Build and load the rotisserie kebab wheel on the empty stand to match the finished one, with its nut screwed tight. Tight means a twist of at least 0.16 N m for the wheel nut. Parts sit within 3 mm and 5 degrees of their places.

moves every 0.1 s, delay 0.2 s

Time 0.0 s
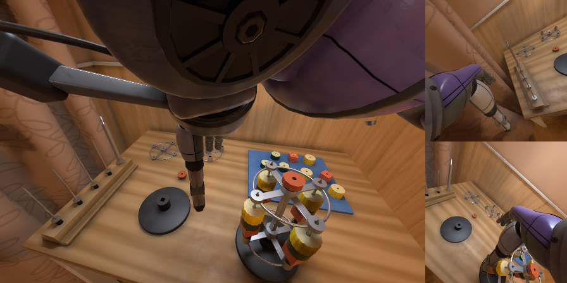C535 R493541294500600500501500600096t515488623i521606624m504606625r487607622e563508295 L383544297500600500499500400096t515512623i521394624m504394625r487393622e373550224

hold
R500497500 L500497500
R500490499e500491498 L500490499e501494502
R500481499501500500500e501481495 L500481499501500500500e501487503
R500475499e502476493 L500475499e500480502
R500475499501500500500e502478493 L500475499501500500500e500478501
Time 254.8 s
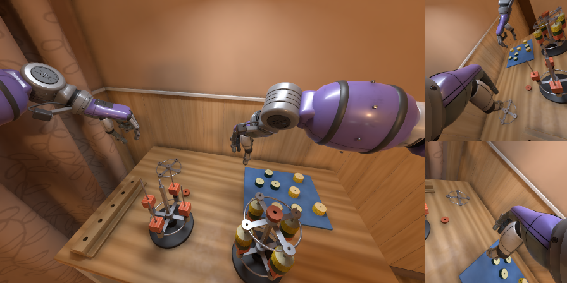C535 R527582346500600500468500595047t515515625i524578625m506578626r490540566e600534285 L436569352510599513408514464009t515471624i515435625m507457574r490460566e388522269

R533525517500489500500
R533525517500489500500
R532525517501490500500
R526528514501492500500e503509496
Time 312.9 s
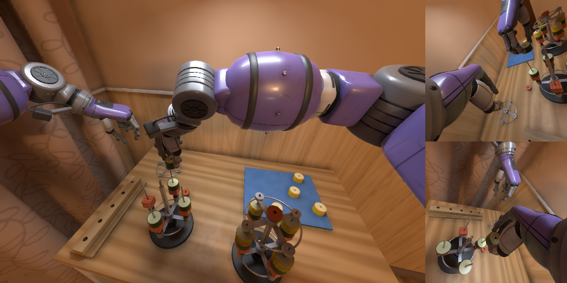C535 R469569325501600499431501572029t516525624i524569625m506569625r490543556e562523302 L435569352510599513408514464009t515471624i515435625m507457574r490460566e388522269

R472508492e473500502
R477509493
R482507494
R487506496
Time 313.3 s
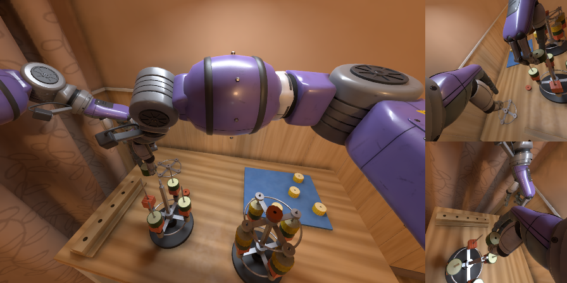C535 R457572322500600499430501572029t516525624i524569625m506569625r490543556e550523303 L435569352510599513408514464009t515471624i515435625m507457574r490460566e388522269

R491504498
R495502499
hold
hold
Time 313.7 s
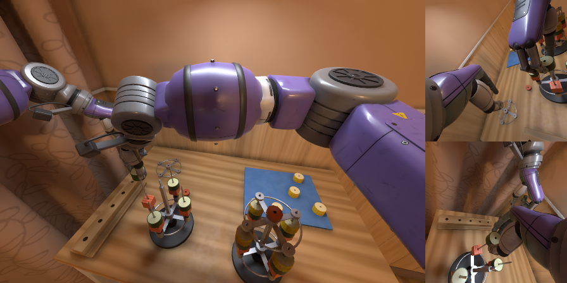C535 R452573321500600500430501572029t516525624i524569625m506569625r490543556e545524303 L436569352510599513408514464009t515471624i515435625m507457574r490460566e388522269

hold
R501500500
R502500499500499500500
R502501499
R501502500
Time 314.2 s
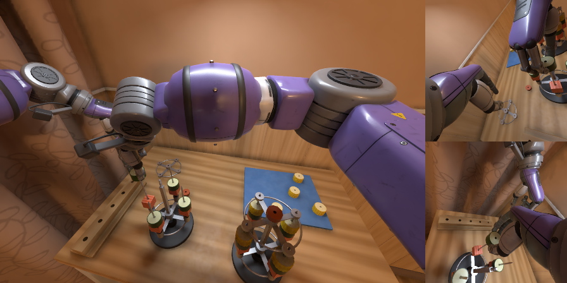C535 R453573320500600500430500571029t516525624i524569625m506569625r490543556e546524303 L435569352510599513408514464009t515471624i515435625m507457574r490460566e388522269

R501503500
R500503500
R500503500
R500504500
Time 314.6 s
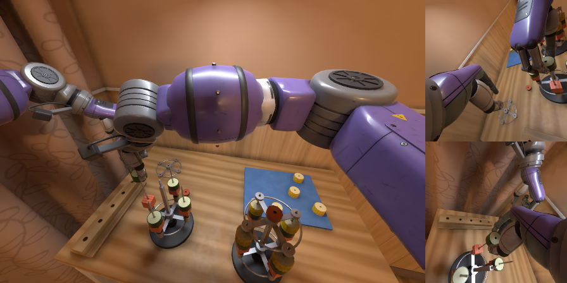C535 R453575320500600500430500571029t516525624i524569625m506569625r490543556e546525303 L435569352510599513408514464009t515471624i515435625m507457574r490460566e388522269

R500504500
R500504500
R500505500
R500506500
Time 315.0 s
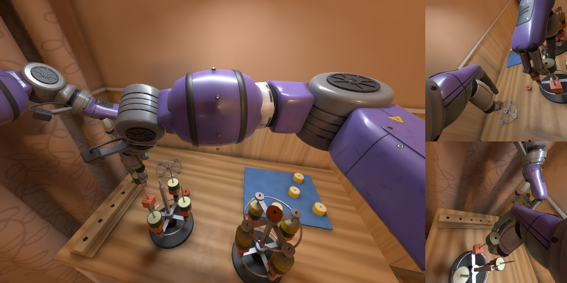C535 R453576320500600500430500571029t516525624i524569625m506569625r490543556e546526304 L436569352510599513408514464009t515471624i515435625m507457574r490460566e388522269

R500506500
R500505499
R500505499
R500505499
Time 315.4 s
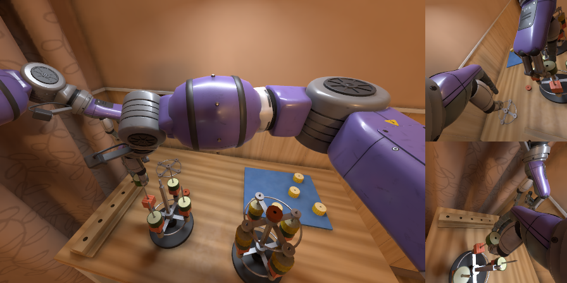C535 R453579320500600500430500571029t516525624i524569625m506569625r490543556e546527304 L436569352510599513408514464009t515471624i515435625m507457574r490460566e388522269

R501505500
R501505501
R500506501
R500506500
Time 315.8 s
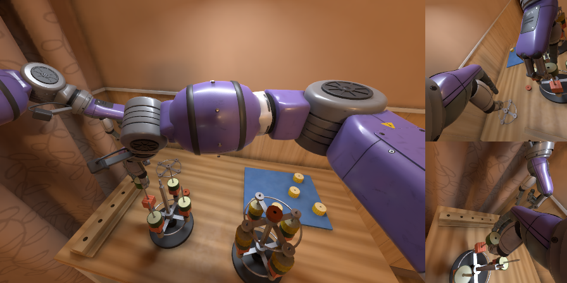C535 R453581320500600500430500571029t516525624i524569625m506569625r490543556e546529304 L436569352510599513408514464009t515471624i515435625m507457574r490460566e388522269

R500506499
R500505500
R500505500
R500505500
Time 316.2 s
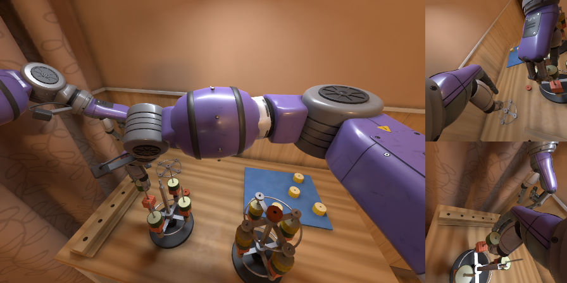C535 R453584320500600500430500571029t516525624i524569625m506569625r490543556e546530304 L436569352510599513408514464009t515471624i515435625m507457574r490460566e388522269

R499505500
R499505501
R500505501e499499500
R500506500
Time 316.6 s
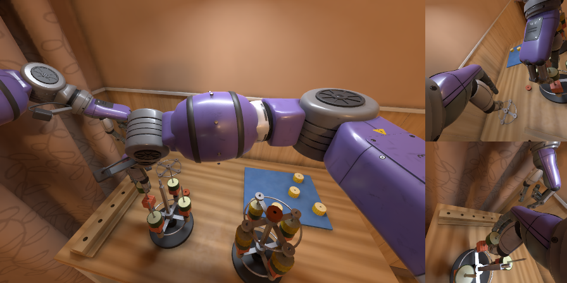C535 R453586320500600500430501571029t516525624i524569625m506569625r490543556e546532304 L435569352510599513408514464009t515471624i515435625m507457574r490460566e388522269

R500505500
R500505500
R500505500
R500506500
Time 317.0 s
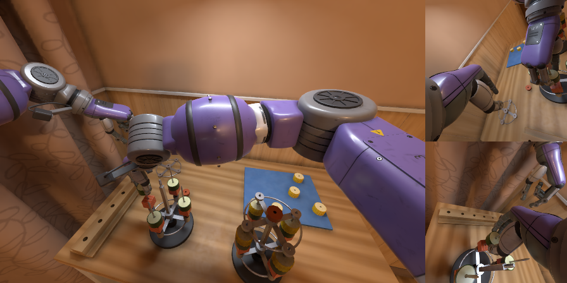C535 R453588320500600500430500571029t516525624i524569625m506569625r490543556e546532304 L436569352510599513408514464009t515471624i515435625m507457574r490460566e388522269

R500506500
R500505500t500510498i500495499m500495499
R500505500
R500505500
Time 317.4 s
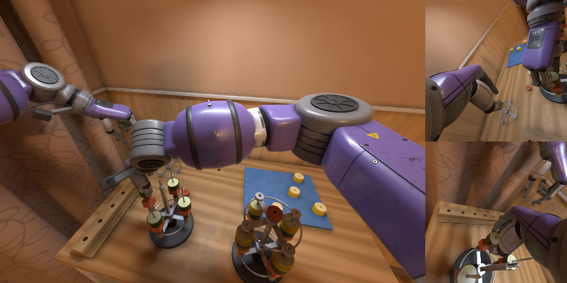C535 R453591320500600500430501571029t515525624i524569625m506569625r490543556e546534304 L436569352510599513408514464009t515471624i515435625m507457574r490460566e388522269

R500505499
R500505499
R500506499
R500506500
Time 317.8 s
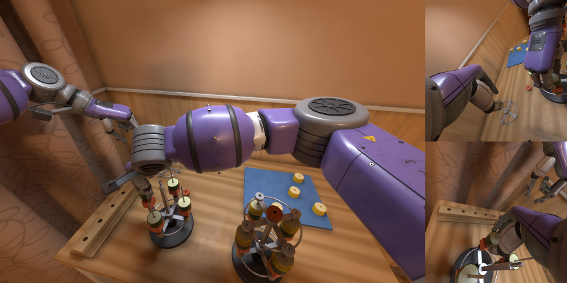C535 R453593320500600500430500571028t515525624i524569625m507569625r490543556e546535304 L436569352510599513408514464009t515471624i515435625m507457574r490460566e388522269

R500505500
R500505500
R500504500
hold
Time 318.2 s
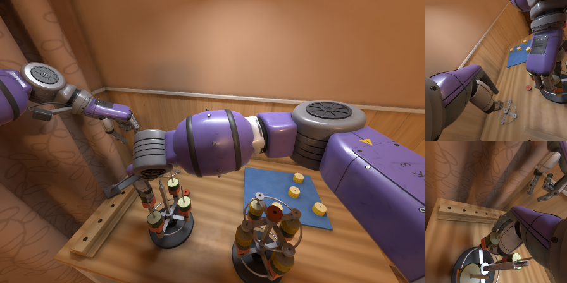C535 R453595320500600500430500571028t515525624i524569625m507569625r490543556e545536304 L436569352510599513408514464009t515471624i515435625m507457574r490460566e388522269

hold
Rt501507499i499497500m499495499
Rt500502500i500499500m500498500
Rt500499500i500501500m500501500
Rt500499500i500501500m501502500
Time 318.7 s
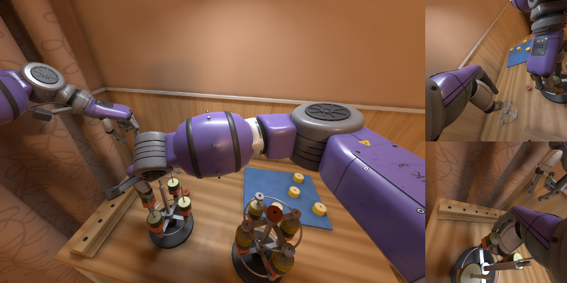C535 R453596320500600500430500571029t515525624i524569625m506569626r490543556e545537304 L436569352510599513408514464009t515471624i515435625m507457574r490460566e388522269

Rt500499500i500502500m500502500
Rt500498500i500503500m500503500
Rt500495500i500506500m500506500r500499502
Rt500493500i500507500m500507500r500499505
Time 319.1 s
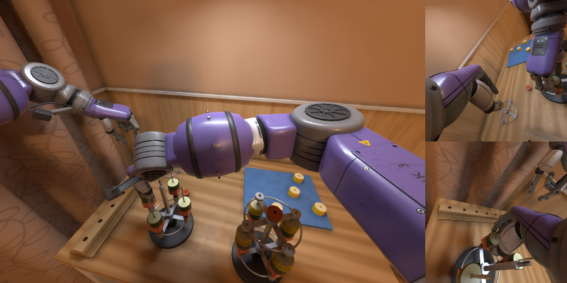C535 R453596320500600500430500571032t515523624i524570625m507571626r490543556e545537304 L436569352510599513408514464009t515471624i515435625m507457574r490460566e388522269

Rt500494500m500505499r500499505
Rr500499506
Rr500499505
Rr500499504
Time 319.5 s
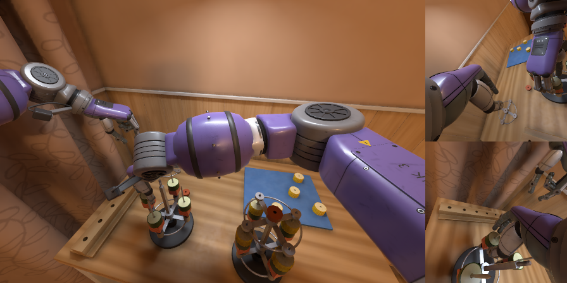C535 R453596320500600500430500571047t515516624i524578625m507578625r490542561e545537304 L436569352510599513408514464009t515471624i515435625m507457574r490460566e388522269

hold
hold
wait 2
R500496501t500499500i499501500m500501500
R500490501
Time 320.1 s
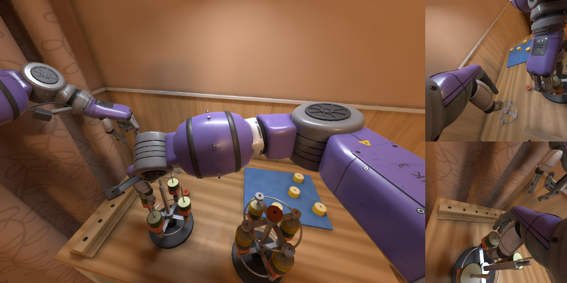C535 R453596320500600500430500571048t515515624i524578625m507579625r490540566e545537304 L436569352510599513408514464009t515471624i515435625m507457574r490460566e388522269

R500484501
R500479500
R499472499e500481499
R499468499e499478498
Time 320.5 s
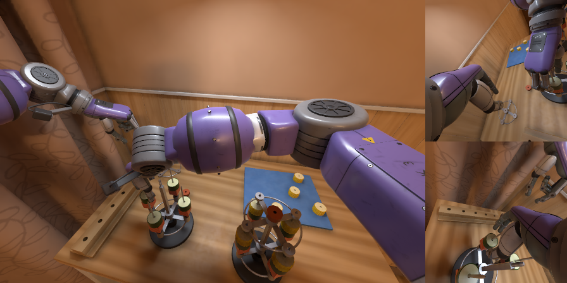C535 R453591320500600500430500571049t515514624i523579625m507579625r490540566e546533304 L436569352510599513408514464009t515471624i515435625m507457574r490460566e388522269

R500462499e500478497
R504460501e504479497
R518472505e518486498
R533486510e532494498
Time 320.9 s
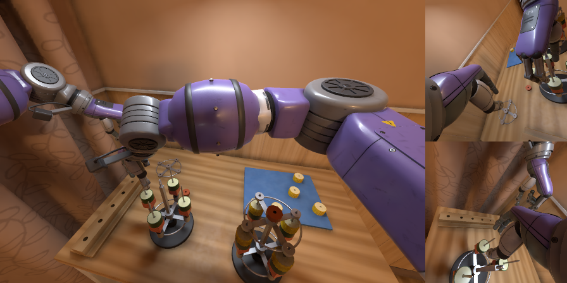C535 R453575320500600500430500571049t515514624i523579625m507579625r490540566e547524303 L435569352510599513408514464009t515471624i515435625m507457574r490460566e388522269

R542495514500499500500e540500497
R543500515
R543503514500499500500
R543502514500498500500
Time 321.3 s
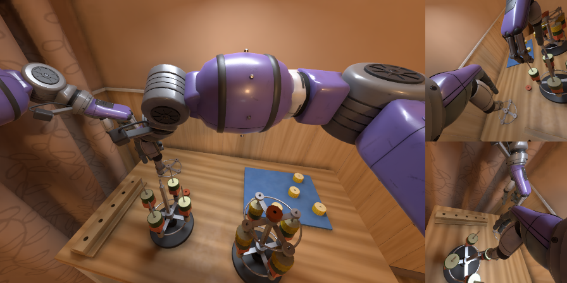C535 R468570325500600500429500570049t515514624i523579625m507579625r490540566e563523302 L436570352510599513408514464009t515471624i515435625m507457574r490460566e389522270

R544502514
R543501513499499499500e536503487
R543501513e534502485
R543502514500499500500e532504484
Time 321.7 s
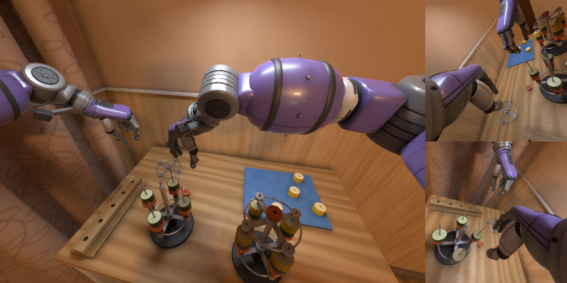C535 R487571331500600500428500569049t515514624i523579625m507579625r490540566e580526297 L436569352510599513408514464009t515471624i515435625m507457574r490460566e388522270

R543502514500499500500
R543504512
R543506511500499500500
R543509509500498500500
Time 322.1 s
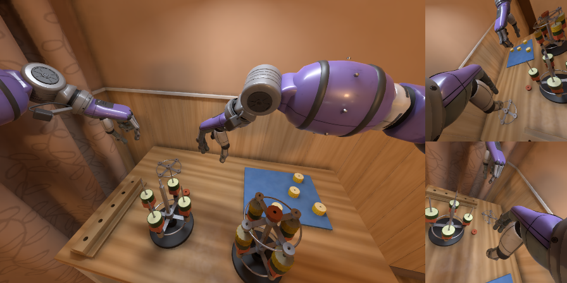C535 R506571337500600500427500568049t515514624i523579625m507579625r490540566e594529289 L436570352510599513408514464009t515471624i515435625m507457574r490460566e388522270

R541513507
R540516505500499499500
R541518504e520507480
R540517504500499500500e518506480
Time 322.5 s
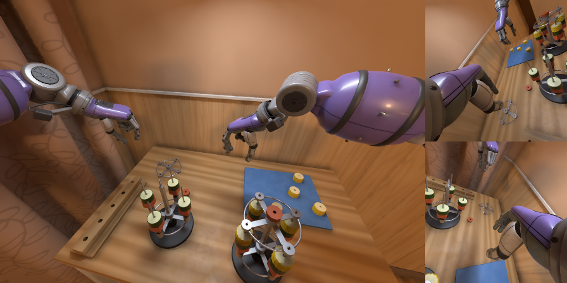C535 R522575340500600500425500567049t515514624i523579625m507579625r490540566e602533283 L435569352510599513408514464009t515471624i515435625m507457574r490460566e388522270

R541517504e516508480
R542517505500499500500e514508481
R543518506500498500500e513508483
R542519505e510508485
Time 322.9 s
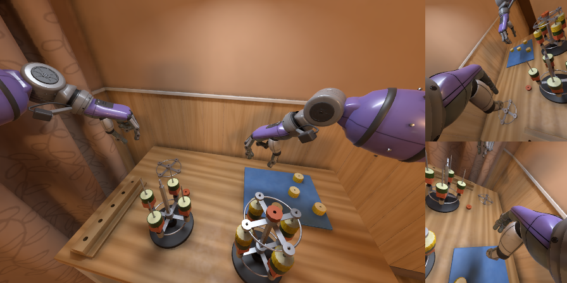C535 R543584342500600500424500565049t515514624i523579625m507579625r490540566e612537271 L436569352510599513408514464009t515471624i515435625m507457574r490460566e388522269

R543519504e509507486
R541516504500499500500
R542521503
R539518503500499499500
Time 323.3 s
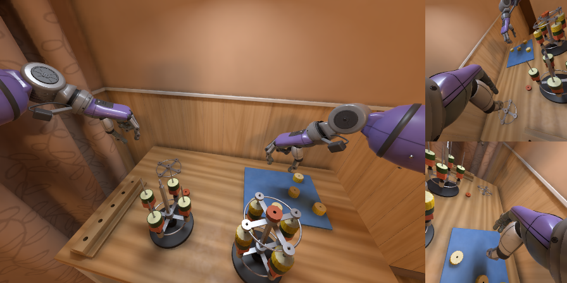C535 R562592344500600500423500564049t515514624i523579625m507579625r490540566e616540265 L435569352510599513408514464009t515471624i515435625m507457574r490460566e388522270

R533523501500499499500
R525528501500499500500
R515529501
R506529501
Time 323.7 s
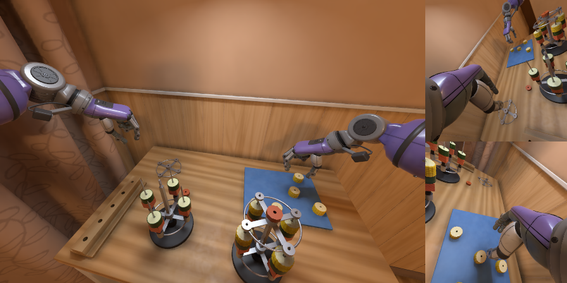C535 R577601345500600500422500562049t515514624i523579625m507579625r490540566e618544262 L435569352510599513408514464009t515471624i515435625m507457574r490460566e388522269

R501526501
R500521501
R500515501
R500511501
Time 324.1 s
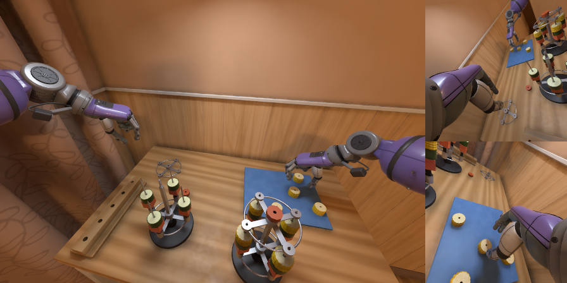C535 R580613345500600500422500562049t515514624i523579625m507579625r490540566e616548263 L435569352510599513408514464009t515471624i515435625m507457574r490460566e388522269

R500506500
hold
hold
R500508500e498499503
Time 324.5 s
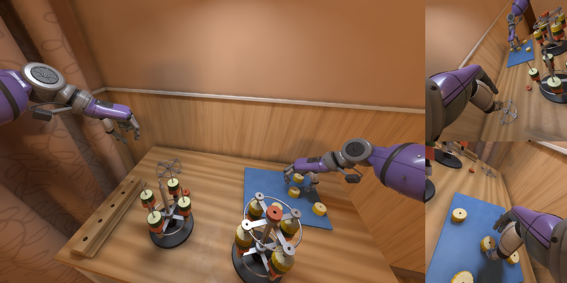C535 R580617345500600500422500562049t515514624i523579625m507579625r490540566e616550263 L435569352510599513408514464009t515471624i515435625m507457574r490460566e388522269

R500517500
R500520500
R500518500
R500510500
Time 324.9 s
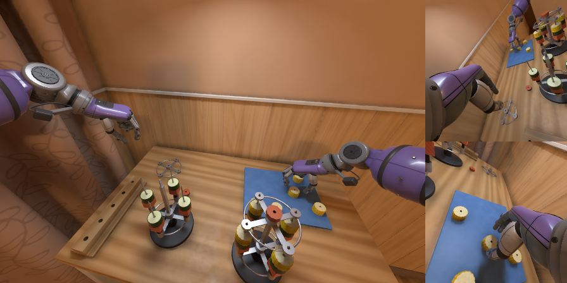C535 R580622346500600500422500562049t515514624i523579625m507579625r490540566e615551265 L436569352510599513408514464009t515471624i515435625m507457574r490460566e389522270

hold
hold
Rt500503500i500497500m500498500
Rt500509500i500492500m500492500
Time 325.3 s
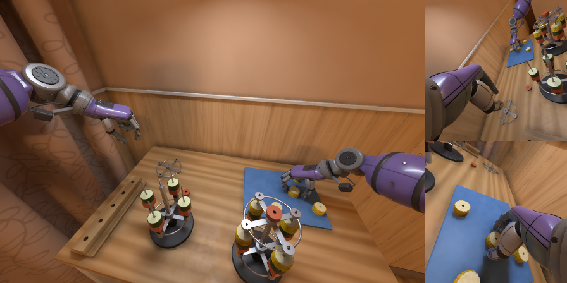C535 R580626346500600500422500562049t515514624i523579625m507579625r490540566e614552265 L436570352510599513408514464009t515471624i515435625m507457574r490460566e388522270

Rt500504500i500495500m500495500
Rt500505500m500498500
Rt500501500i500498500m500499500
Rt500504500i500495500m500495500
Rt500504500
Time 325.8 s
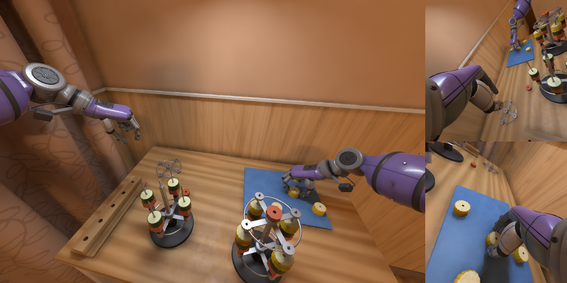C535 R580626346500600500422500562037t515521624i523573625m507574625r490540566e614552265 L436570352510599513408514464009t515471624i515435625m507457574r490460566e388522270

Rt500504500m500496500
Rt500505499m500500499
Rt501509498i500497499m500498499r500500498
Rt501510498i500496499m500497499r500500497
Rt501510498i500494499m499494499r500500497
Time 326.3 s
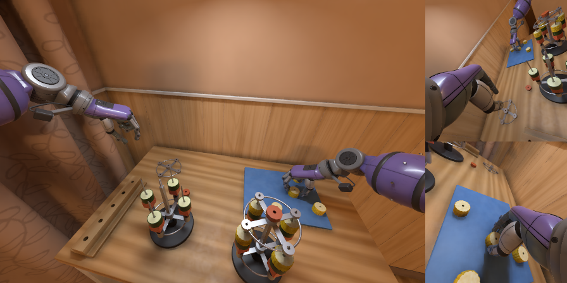C535 R580626346500600500422500562032t515523624i524570626m507572625r490540565e614552265 L436570352510599513408514464009t515471624i515435625m507457574r490460566e388522270

Ri499494499r500500497
Rr500500497
Rr500500497
R500499500
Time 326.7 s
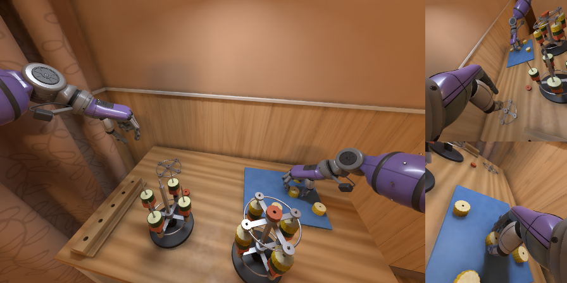C535 R580626346500600500422500562031t515524624i524569626m506571625r490540561e614552265 L436570352510599513408514464009t515471624i515435625m507457574r490460566e388522270

R500495500r500501497
R500490500
R500485500
R500480500t500510498r500501499
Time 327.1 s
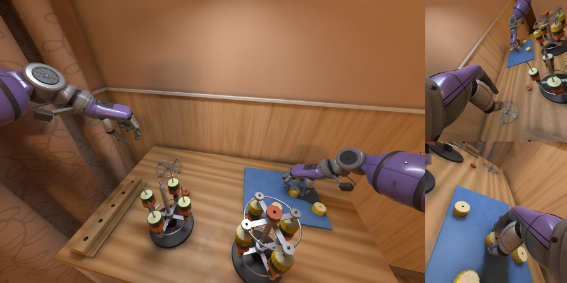C535 R580624345500600500422500562031t515524624i523569626m506570625r490541557e615551265 L436570352510599513408514464009t515471624i515435625m507457574r490460566e388522270

R500474500
R499470500
R491466499r500501499
R482465498
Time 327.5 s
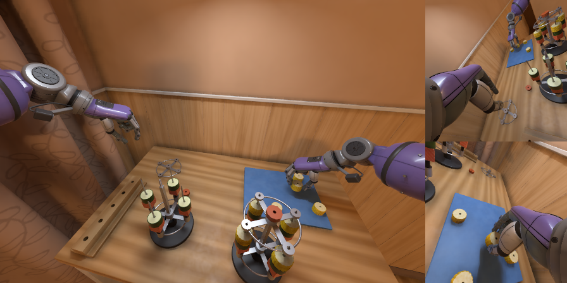C535 R580613346500600500422500562031t515524624i523569626m506571625r490542557e617548263 L436570352510599513408514464009t515471624i515435625m507457574r490460566e388522270

R473468498e500486503
R467476497
R463479496
R463479496
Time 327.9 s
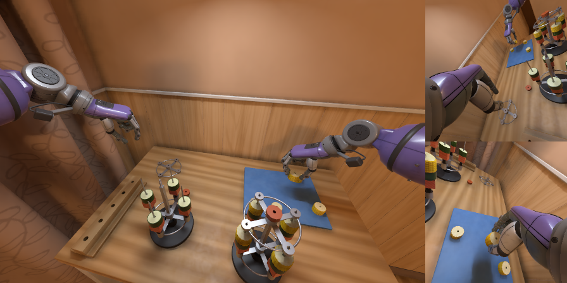C535 R569599345500600500422500562031t515524624i523569626m506571625r490543556e617542264 L435570352510599513408514464009t515471624i515435625m507457574r490460566e388522270

R463479496
R463480496
R462480496
R461480497e489489517
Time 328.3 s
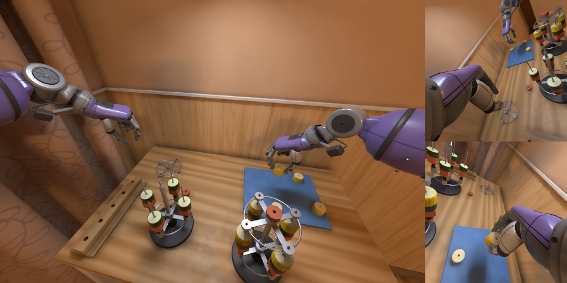C535 R553590343500600500422500562031t515524624i523569626m506571625r490543556e614540269 L436570352510599513408514464009t515471624i515435625m507457574r490460566e388522270

R461480498
R462480498
R461479496
R462480495
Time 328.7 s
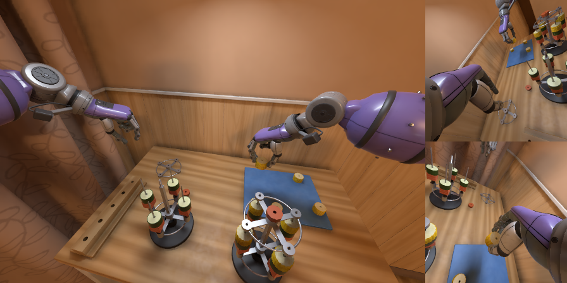C535 R536581341500600500422500562031t515524624i523569626m506571625r490543556e609535276 L436569352510599513408514464009t515471624i515435625m507457574r490460566e388522270

R461480496
R461481496e478486519
R460484495e477486519
R460488495e475489519
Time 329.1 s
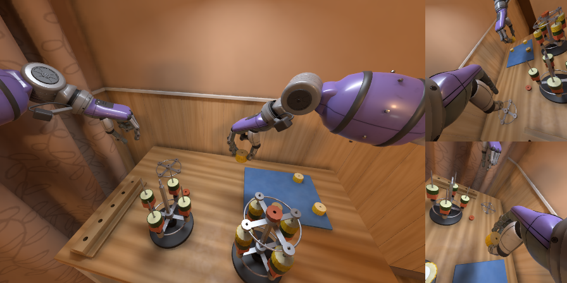C535 R519573340500600500422500562031t515524624i523569626m506571625r490543556e600531285 L435569352510599513408514464009t515471624i515435625m507457574r490460566e388522270

R459494494e473493519
R458496494e471493517
R457499492
R458500492
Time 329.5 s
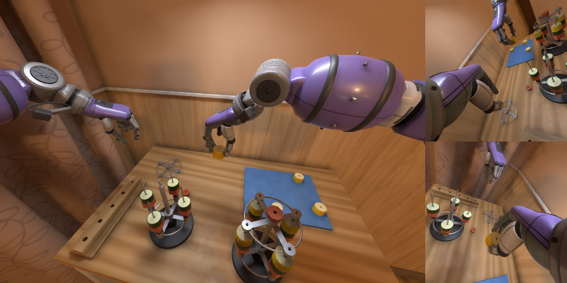C535 R501569337500600500422501562031t515524624i523569626m506570625r490543556e588526293 L436569352510599513408514464009t515471624i515435625m507457574r490460566e388522269

R460502492
R462501492
R467501493
R471502493e476496507
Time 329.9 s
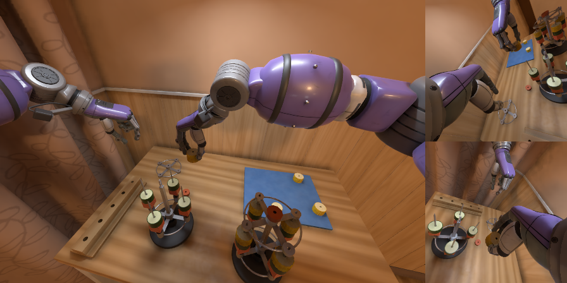C535 R483569334500600500422501562031t515524624i523569626m506570625r490543556e574525299 L435569352510599513408514464009t515471624i515435625m507457574r490460566e388522270

R477504495e480497505
R481505496e483500504
R486505498
R490504499
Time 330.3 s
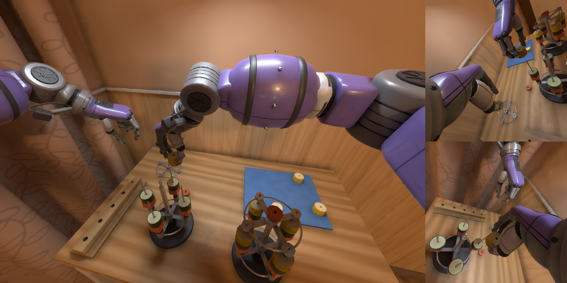C535 R472571331500600500422500562031t515524624i523569626m506570625r490543556e565524302 L436569352510599513408514464009t515471624i515435625m507457574r490460566e388522269

R495502499
hold
R500500500
Rt499510498m501495498
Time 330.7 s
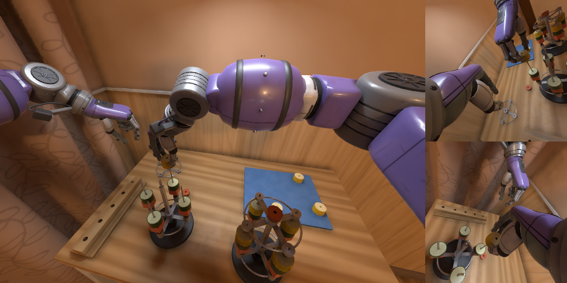C535 R469572331500600500422500562031t515524624i523569626m506570625r490543556e562525302 L436569352510599513408514464009t515471624i515435625m507457574r490460566e388522269

hold
R501500500
R502501501
R502501501
R501502500
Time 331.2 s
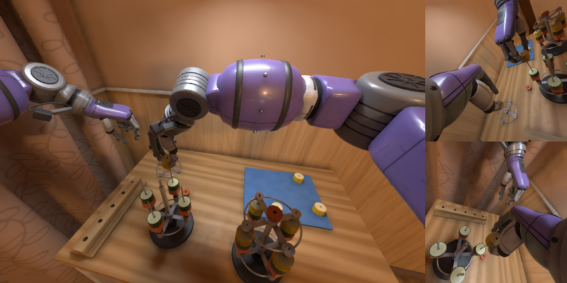C535 R469572331500600500422500562030t514524624i523569625m507571625r490543556e563525302 L435569352510599513408514464009t515471624i515435625m507457574r490460566e388522269

R500503500
R500503500t502510498
R499503500
R500504500
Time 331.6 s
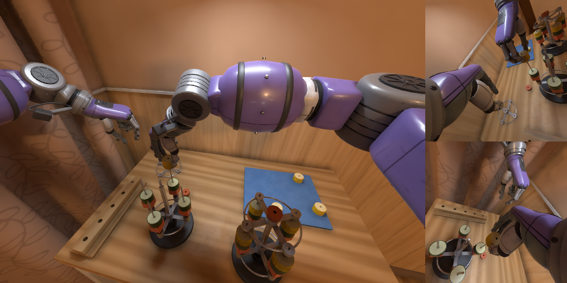C535 R470573331500600500422500562030t514524624i523569625m507571625r490543556e563526302 L435569352510599513408514464009t515471624i515435625m507457574r490460566e388522269

R500505500
R500506500
R500506500
R500506500
